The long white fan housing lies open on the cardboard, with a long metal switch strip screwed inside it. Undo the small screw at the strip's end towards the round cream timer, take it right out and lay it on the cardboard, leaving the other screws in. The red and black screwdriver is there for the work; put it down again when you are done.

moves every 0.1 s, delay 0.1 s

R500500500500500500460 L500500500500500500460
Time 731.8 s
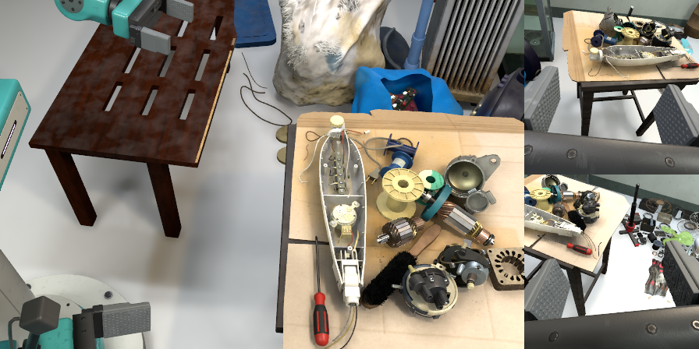C550 R478639304594521526531472409094 L468643458594515469469500405094

R503504503505500503460 L500497491502506497460
R507509508512499507460 L501492477504514494460
R513516514521499513460 L499488461507525489466
R517522520529500520462 L494485449511535484500
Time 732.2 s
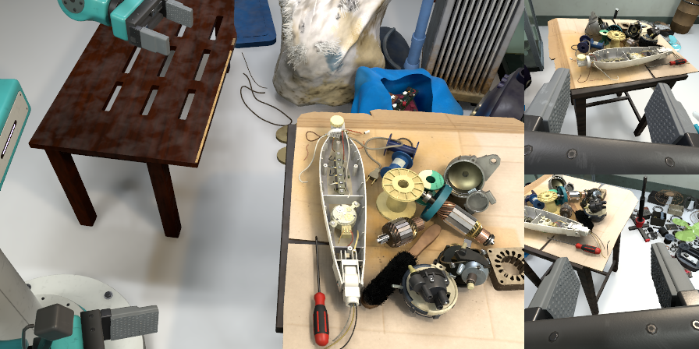C550 R480642307592525530534486407067 L468641451589511456455507411071

R519525522532502524500 L488487447513540481500
R518525522530503525500 L483491453514541480500
R518524522529505526500 L481496461515542479500
R517524522528508528500 L480501468516542478500
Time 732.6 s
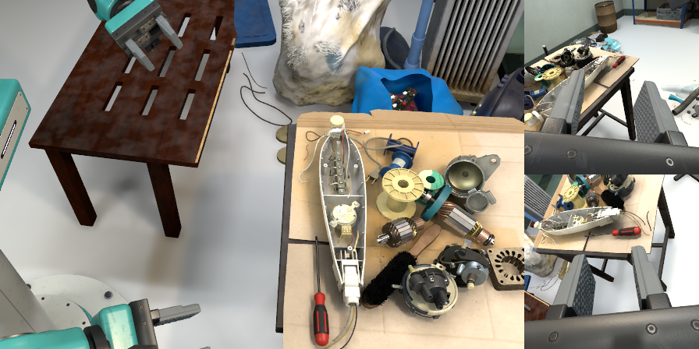C550 R488653317582540542525541412034 L462636429551504414420540455050

R515522521526510528500 L482505478517540477500
R515522521524512529500 L486508485517539476500
R515520520521514529500 L493510492517538476500
R515520520520516529500 L500511498517538475500
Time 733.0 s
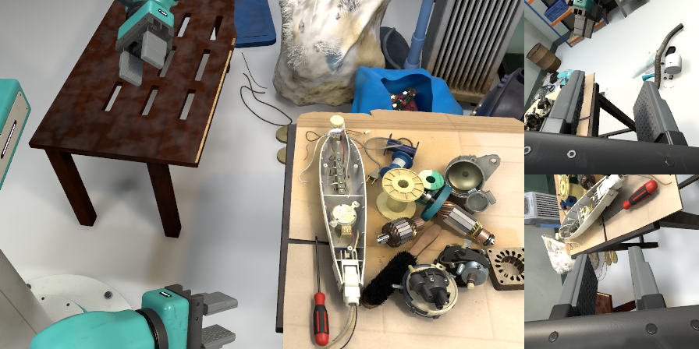C550 R495663326568555548486574434034 L455639421497520402432571516050

R514518519518518528500 L508510503517537475500
R514517518516520528500 L517508506517537474500
R515516519513521527500 L527504506517537472500
R517516520509521526500 L537500506517537471500
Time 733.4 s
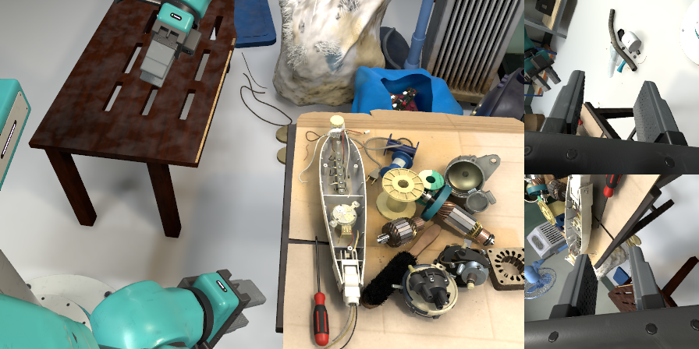C550 R501671335555570547439571465034 L461643422460552424486578561050

R519516523500515522500 L545494503516535471500
R523516528490508518500 L553486499516534471500
R523513531485502515500 L555479494515532472500
R521507529483499510500 L552476490513528475500
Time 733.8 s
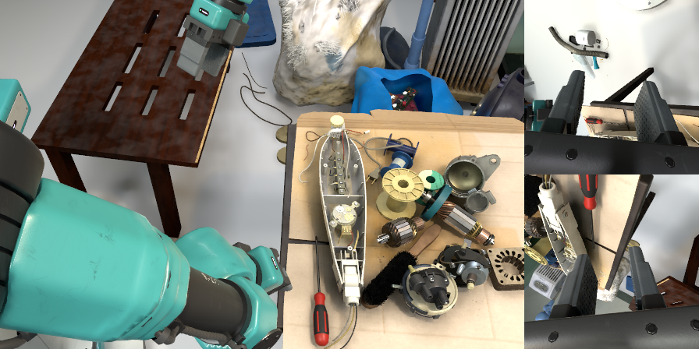C550 R510679346538587533414546477034 L482638423460585464551553568050

R520503526483500507500 L547475488511524478500
R518499526487510508500 L543474486509521480500
R514497524491521508500 L536474485508518482500
R515504520494524506500 L523482489505512488500
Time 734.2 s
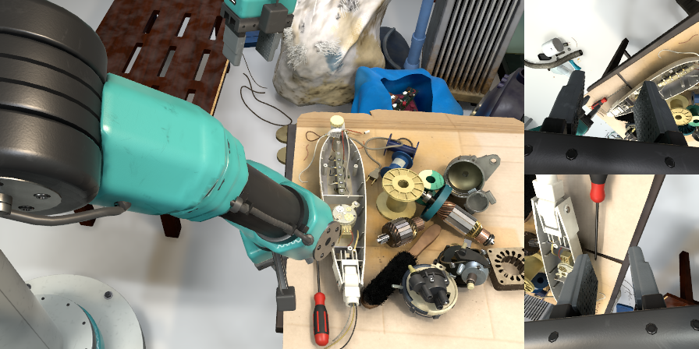C550 R518679358527596510407529477034 L501627418481598489585521549050

R517516513497522503500 L509494496
R517523507499514501500 L502500500
R515524502
R509517500
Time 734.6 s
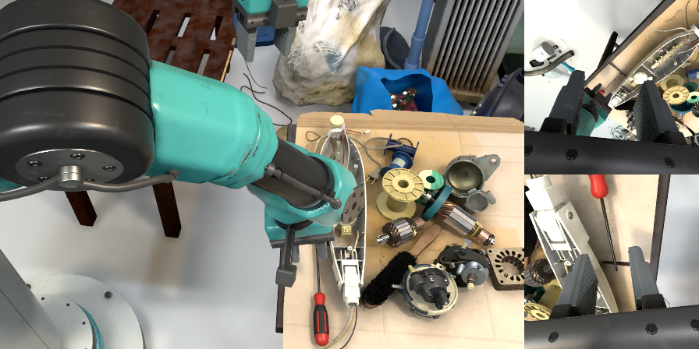C550 R525687363524597499403524502034 L505624416488599493589514543050

R503506500
hold
hold
R501503498500500500482
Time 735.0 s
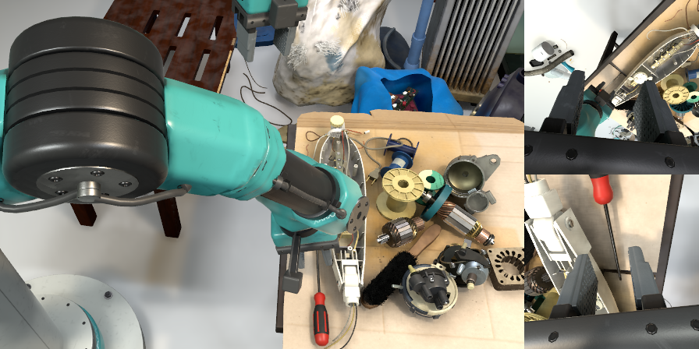C550 R527690363524597499403524501034 L505624416488599493589514543050

R502508496
R503513495
R503515494501501500500
R503514496
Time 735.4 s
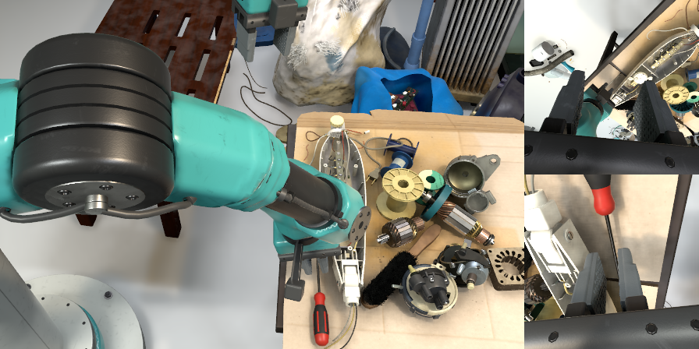C550 R528694361524597500403524502016 L505624416488599493589514543050

R503510499
R501505500
R500502500
hold
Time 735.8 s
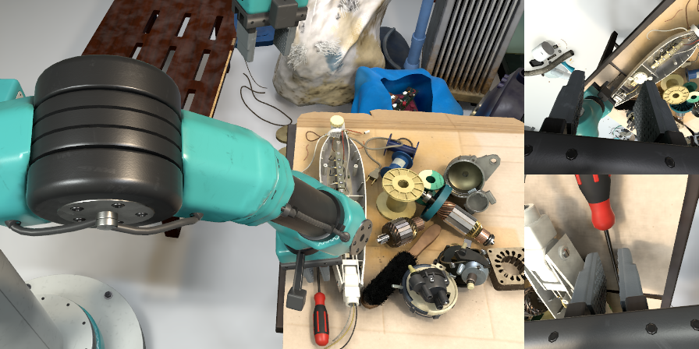C550 R529698361524597500403524503016 L505624416488599493589514543050

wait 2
R500501500
R501502500
R501503500
R501503500
R501502500
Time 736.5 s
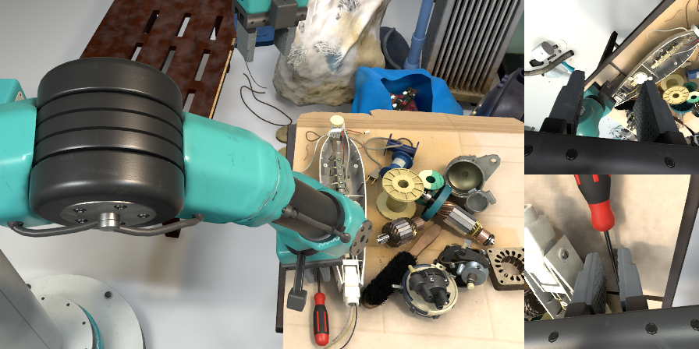C550 R529698361524597500403524503016 L505624416488599493589514543050

R501502500
R501503500
R500503499
R500503499
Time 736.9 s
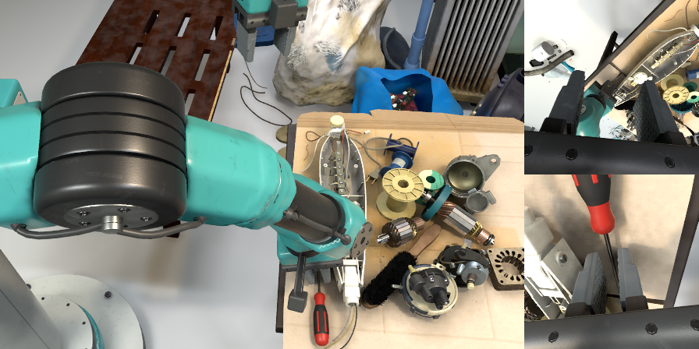C550 R529700361524597500403524503016 L505624416488599493589514543050

R501503500
hold
R501502500
R500503500
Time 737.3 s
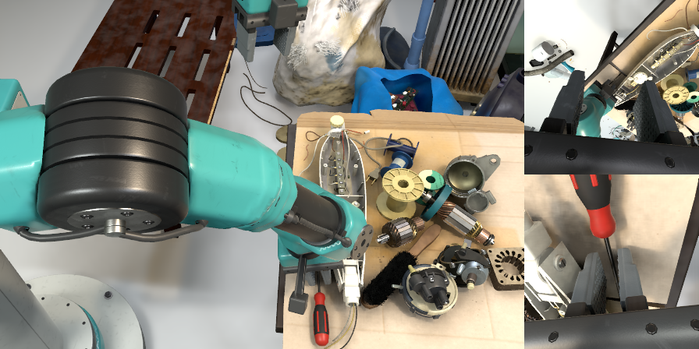C550 R530701361524597500403524503016 L505624416488599493589514543050

R500503500
R500502500
hold
R500500500
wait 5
R500500500499500500484
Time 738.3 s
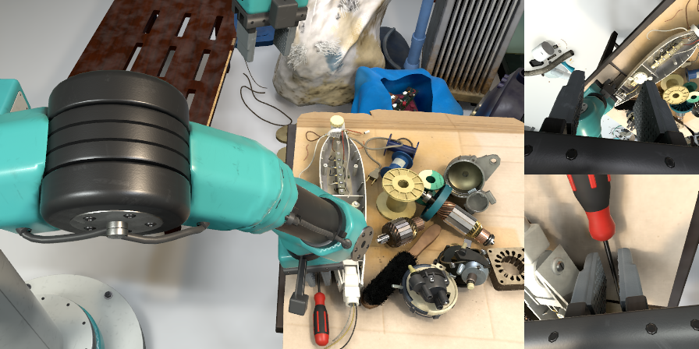C550 R530701361524597500403524503016 L505624416488599493589514543050

hold
hold
hold
hold
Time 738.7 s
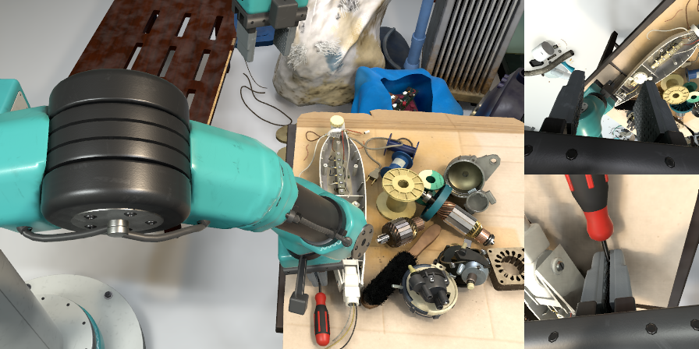C550 R530702361524597499403524502003 L505624416488599493589514543050

hold
hold
R496489503 L500500500500499500500
R490478505500499500500 L500501500500497500500
R482469507498497500500 L500502500501495500500
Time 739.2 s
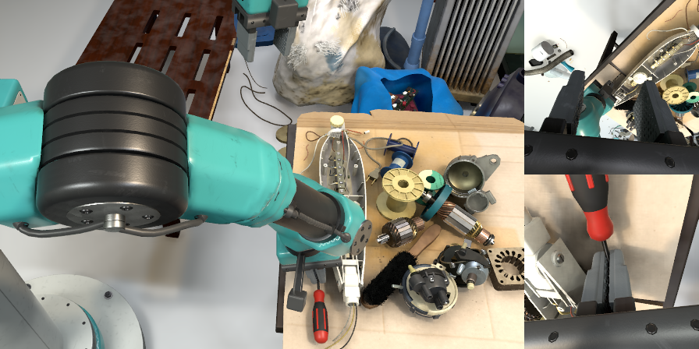C550 R528698361524597499403524502002 L505624416488599493588514544050

R475469505494494501500 L500502500501494501500
R469481495486486501500 L499502500501494501500
R466497484478477500500 L500502500500496500500
R473506477472471497500
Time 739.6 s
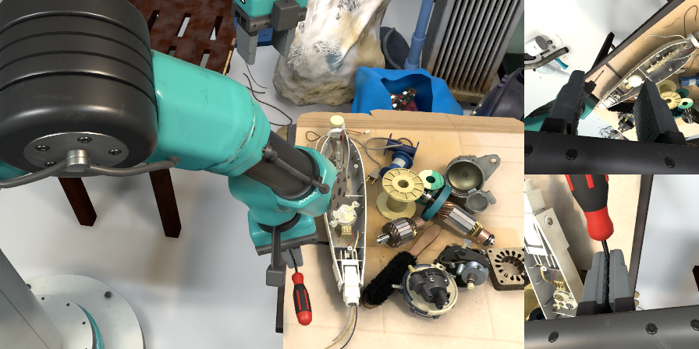C550 R517688361525596489404523482002 L505625416487599494584514552050

R484506476469467494500 L500500500500499500500
R497500481470465490500
R507494491472464487500
R514489506475463483500
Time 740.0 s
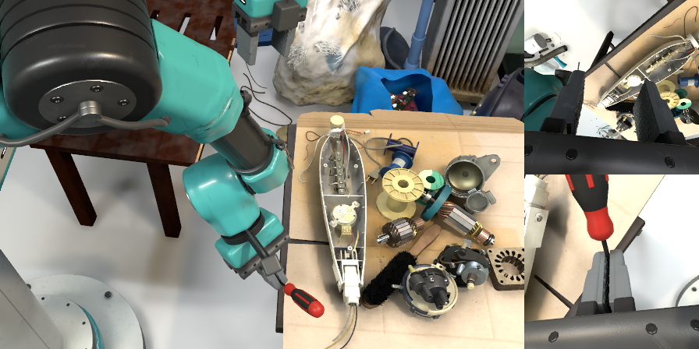C550 R512689352547582469429514431002 L505625416488599493584514553050

R519484520479461480500
R518480536485461478500
R513479551490460478500
R504477567495458477500
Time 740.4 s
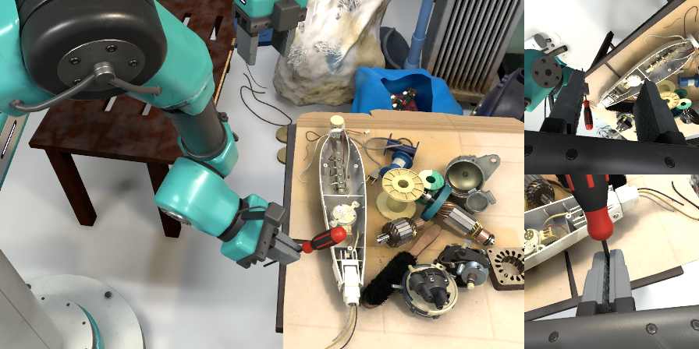C550 R519682363582556488483503402002 L505625416488599493584514553050

R494476577500457477500
R478475584506457480500
R464475586510457483500
R461480570511465487500
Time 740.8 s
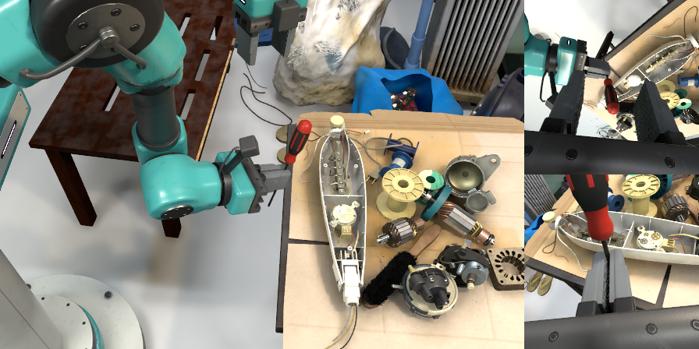C550 R513671397585528544546502411002 L505625416488599493584514553050

R465486550509474492500
R479492526506485496500
R493497509
hold
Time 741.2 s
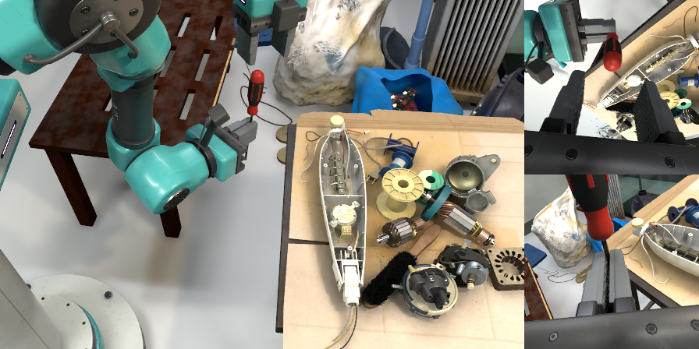C550 R501666415569513571571505430002 L505625416488599493584514553050

hold
L498506501500500500488
L497514501
L496523501
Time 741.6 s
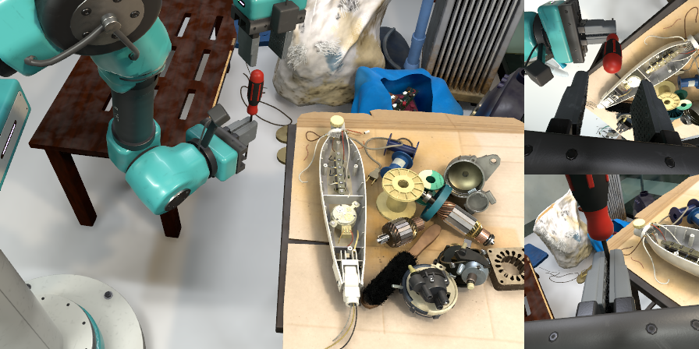C550 R501666415569513572572505430002 L505627416488599493584514553040

L495528501
L495530500
L496530499
L497524499
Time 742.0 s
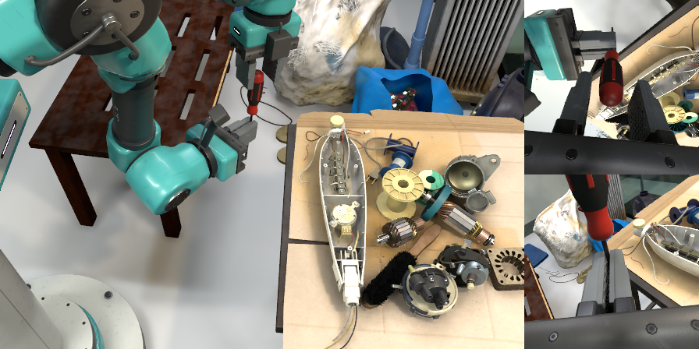C550 R501666415569513572572505430002 L503639416487599493584514553038

L497517499
L499509500
hold
L500500500
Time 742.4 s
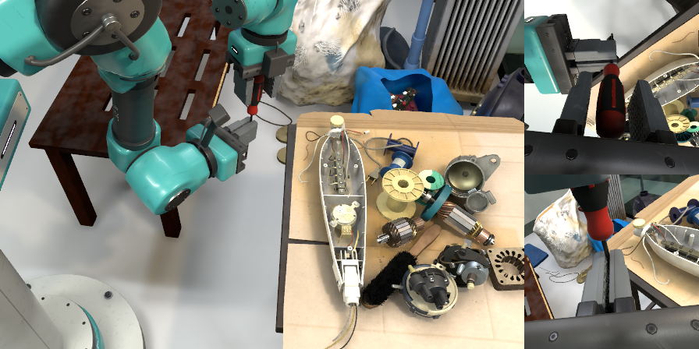C550 R501666415569513572572505430002 L502646416488599493584514553038

hold
L499500500500500500494
L499502500
L498504500
L498507500
L499508500
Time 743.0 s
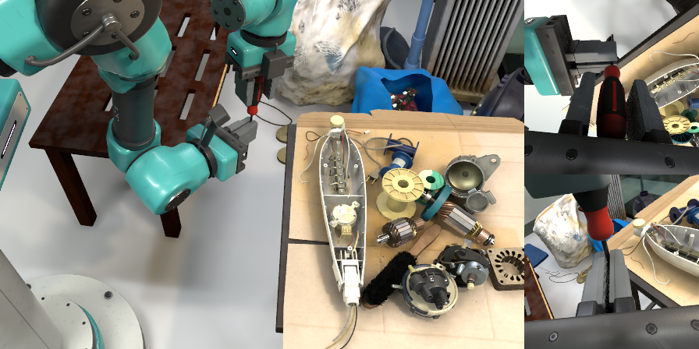C550 R501666415569513572572505430002 L502646416488599493584514553032

L499507500
L499504500
L500503500
L500502500
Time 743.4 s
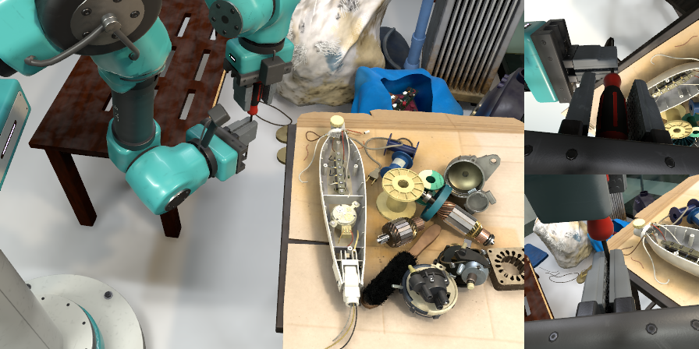C550 R501666415569513572572505430002 L501649416488599493584514553032

hold
R500499500 L500501500500500500468
hold
hold
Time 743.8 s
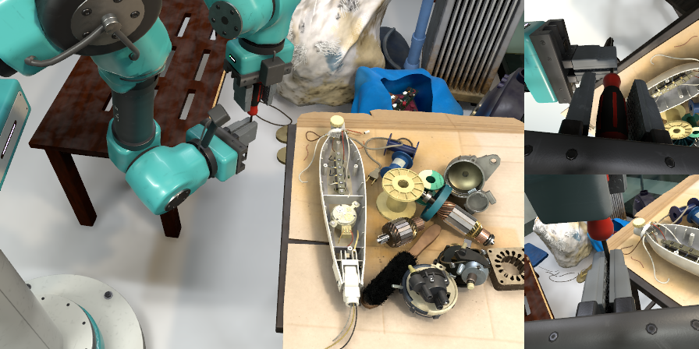C550 R501666415569513572572505430002 L501650416488599493584514553028

hold
hold
hold
R500499500500500500521
hold
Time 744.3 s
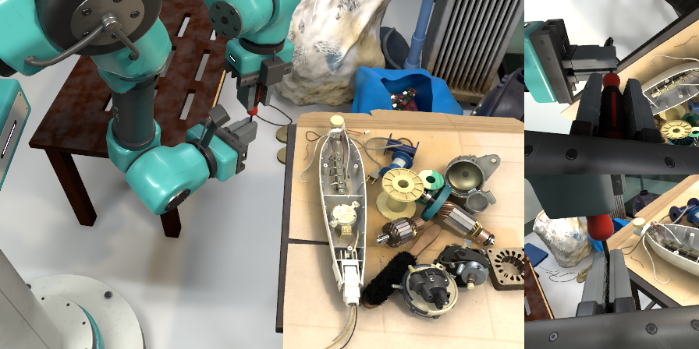C550 R501666415569513571572505430002 L501649416488599493584514553021

hold
R499500499
R495500492
R491500484
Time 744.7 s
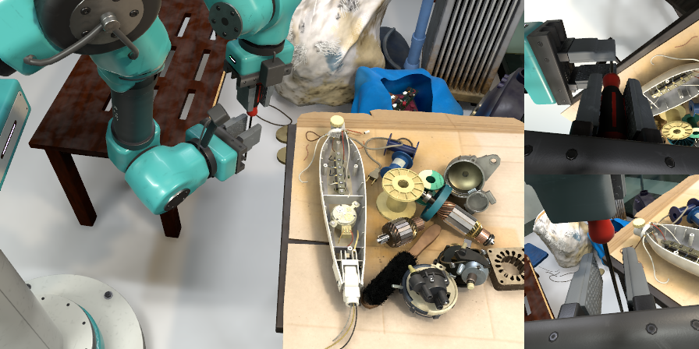C550 R501666414569513572572505430023 L501650416488599493584514553021

R495500477499503499500
R504501472498506499500 L501500499500502500500
R518505471498510500500 L507498497499509498500
R529509472497513501500 L515496494499518496500
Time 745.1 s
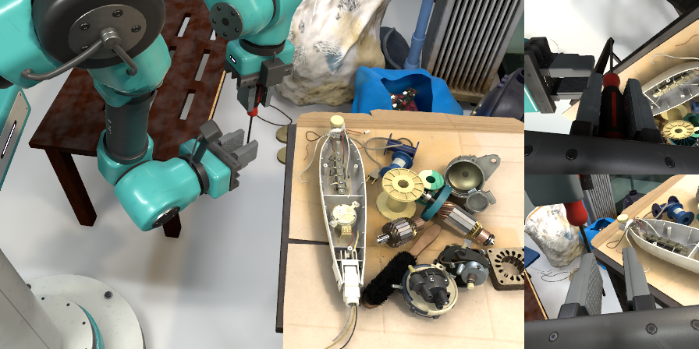C550 R501666403573514567567503426023 L502650416488599493585514550021

R533510473496514501500 L524494490499529494500
R535512474496515502500 L530494486498538492500
R536514478495515503500 L532495485499542491500
R537515482495515504476 L532498486500542491500
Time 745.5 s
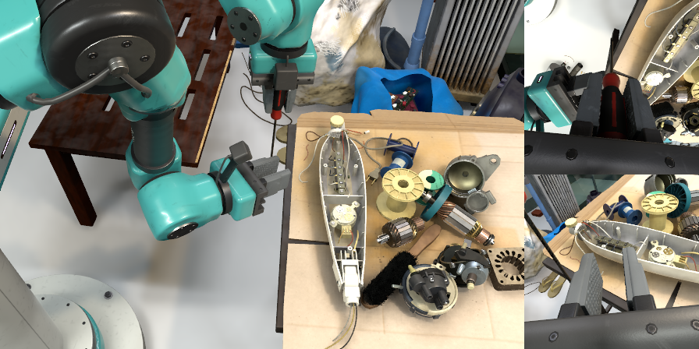C550 R516671392585519549550499413023 L513647411495600495600505505021

R539516487495516506500 L532503487501543492500
R539518492496515507500 L531507488502542492500
R537517498498514508500 L530512488503542492500
R534515501499513509500 L528514489504540493500
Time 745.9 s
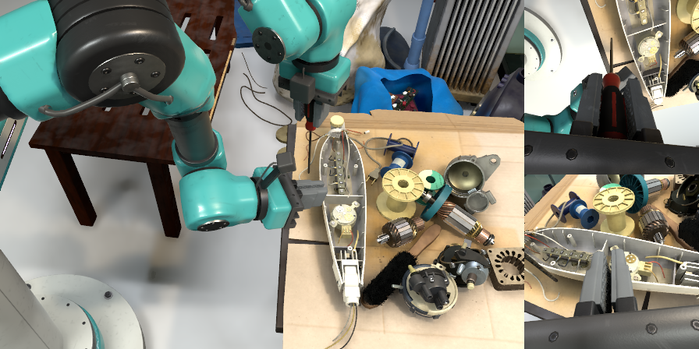C550 R533679387592529527529497404000 L527649406505600498582495443021

R527512504500511508500 L523512492504533494500
R518508503501508506500 L516509494503524496500
R508504502 L508505497501513498500
L503502499500504499500
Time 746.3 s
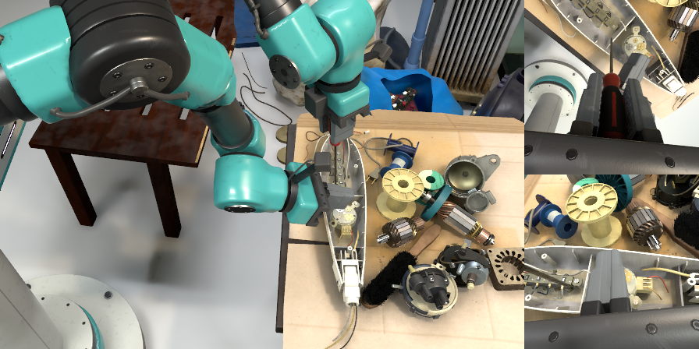C550 R543683388591538514516500401000 L536654402511599500549494413021

R500500500
hold
R501501500
R504508499
R506515498500501501500
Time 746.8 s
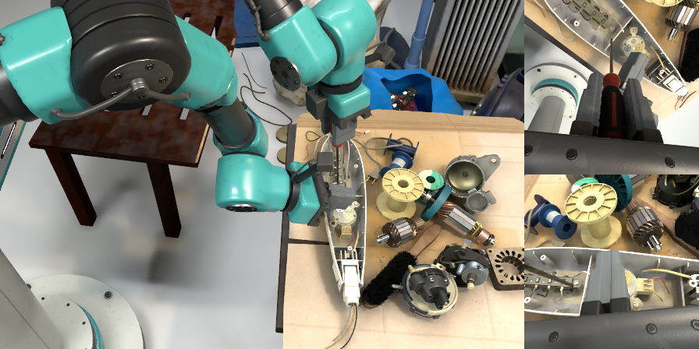C550 R543684388591539514516500401000 L536654402512599499548494412021

R505515498
R501512499
R500508500
R500504500
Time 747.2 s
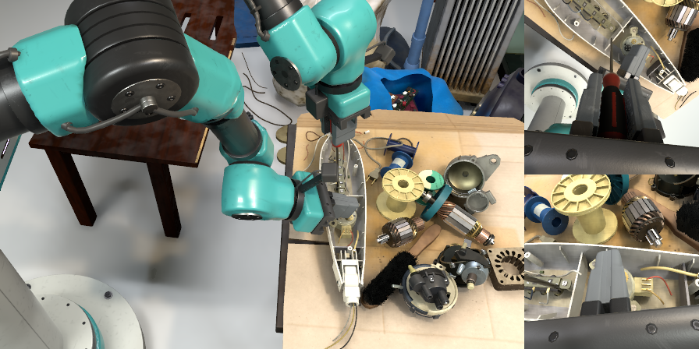C550 R545690387591540514515500401000 L536654402512599499548494412021

R500505500
R499506500
R499507500
R499508500500500500500
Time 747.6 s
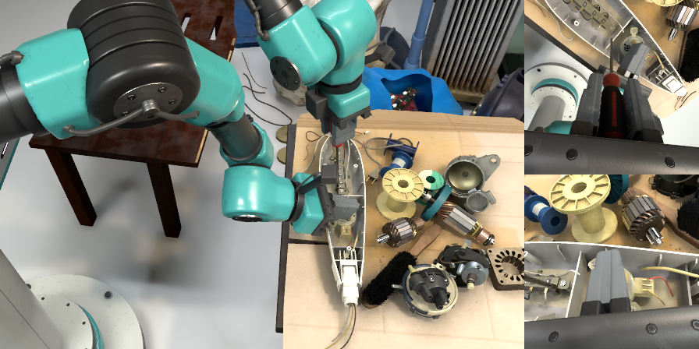C550 R545690387591539514515500401000 L536654402512599499548494412021

R498508500500500498500
R496508500500499496500
R496508500500499496500
R496508500499500496500
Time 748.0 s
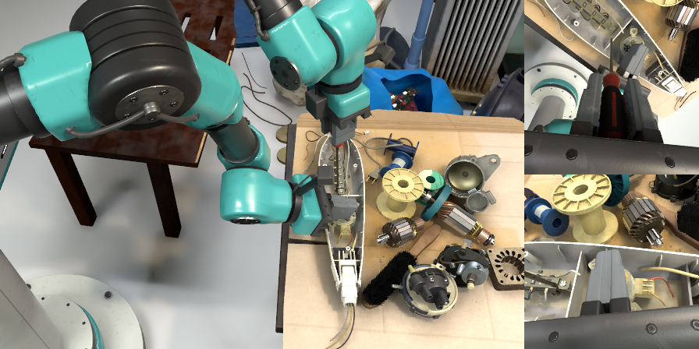C550 R545690388593534514515500401000 L536654402512599499548494412021

R495508500499500495500
R496507500500500496500
R497508500500500498500
hold
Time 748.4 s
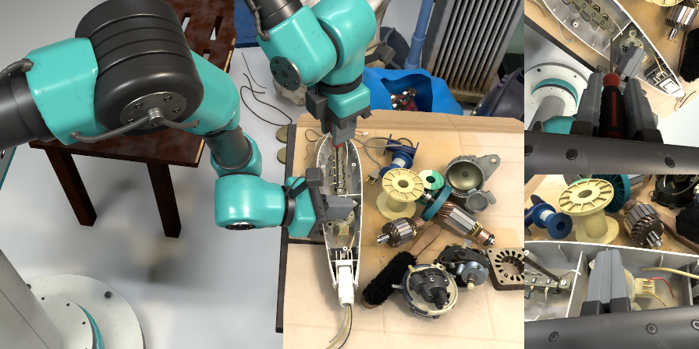C550 R544690388596526514515498401000 L536654402512599499548494412021

hold
hold
L502504504
L503508507
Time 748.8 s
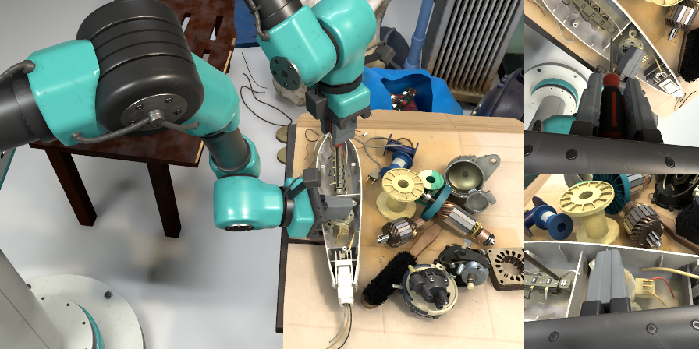C550 R544690388596524514515498401000 L536654402512599499548494412021

L503509505
L502507501
L501506500
L500504500
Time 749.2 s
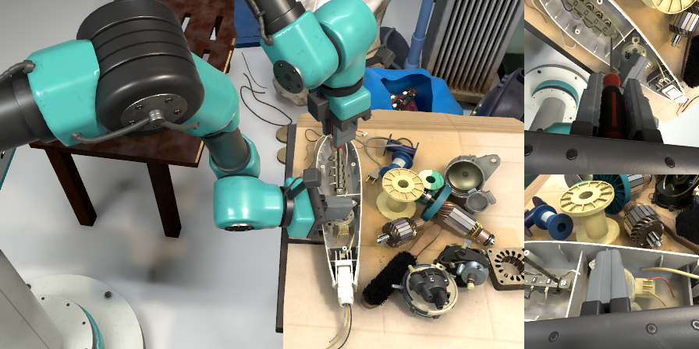C550 R544690388596524514515498401000 L537657404512599499548494412021

L500503500
L501502500
hold
L500501500
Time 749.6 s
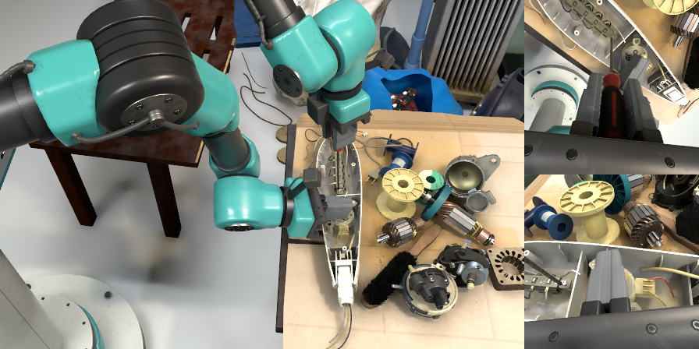C550 R544690388596524514515498401000 L537659404511599499548494412021

hold
hold
L501501499
L502501499
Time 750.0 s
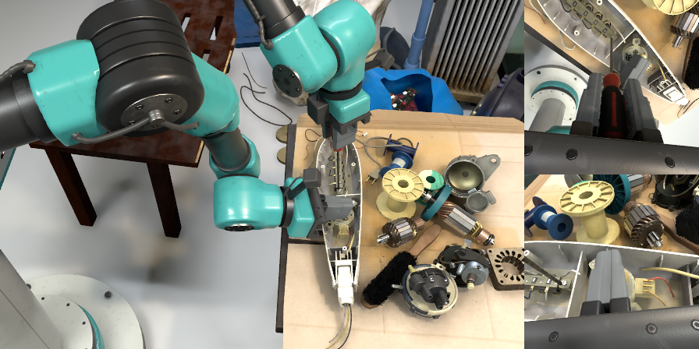C550 R544690388596524514515498401000 L537659404512599499548494412021

L502501499
L502501498500501499500
L502501498501507499500
L501501499501510500500
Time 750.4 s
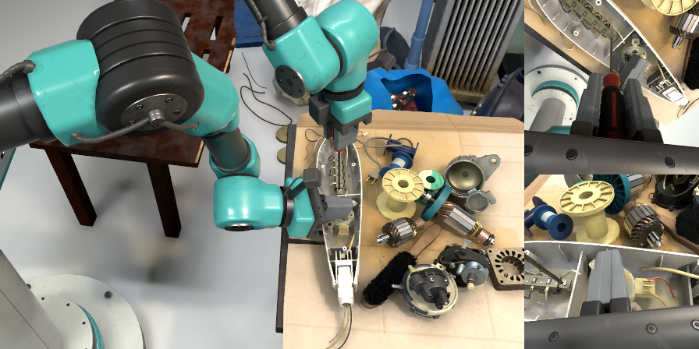C550 R544690388596524514515498401000 L538659404512599500547494412021

L501501499499495500500
L501501499497482499500
L501501499499497499500
L501500499501515499500
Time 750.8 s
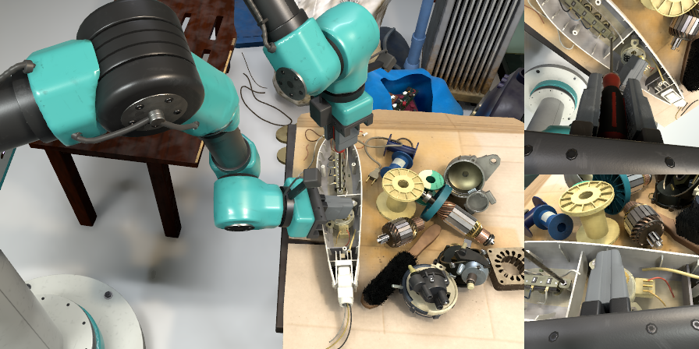C550 R544690388596524514515498401000 L538659404511599500553494415021

L501500499500503500500
L501500500497485500500
L500501500498493499500
L500501500500510499500
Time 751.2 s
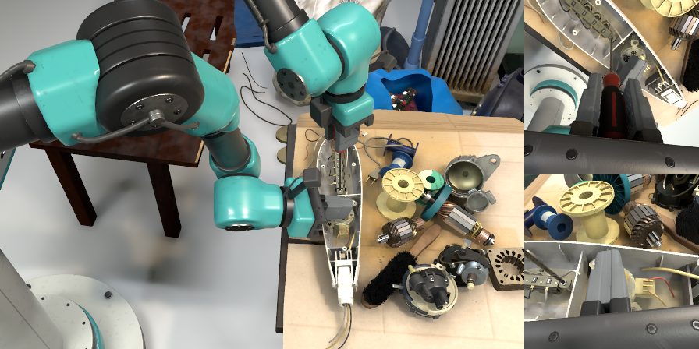C550 R544690388596524514515498401000 L538659403511599500553494415021

L500501501
L499501501499500500500
L499501501500497500500
hold
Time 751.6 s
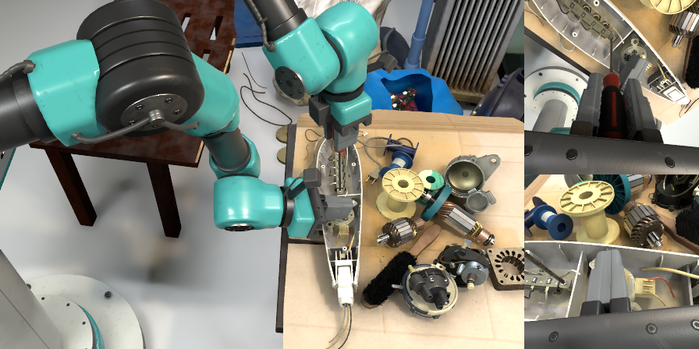C550 R544690388596524514515498401000 L538659404512599499547494412021

hold
L498503501500497498500
L495504501499491496500
R498508499 L496504501496474497500
